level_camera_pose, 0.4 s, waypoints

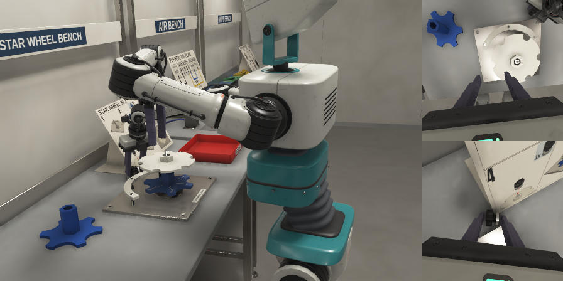R -324 599 1510, -19 95 26, 80 0 60, 48. L -182 382 1235, 0 100 -1, 28 1 96, 66. Base. Camera 629, -1 31 95, 100 3 0
R419650628481595526580500560048 L454596559500600499528501596066 B500500500

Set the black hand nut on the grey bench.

R419650627480594526580500560018 L454596559500600500528500596066
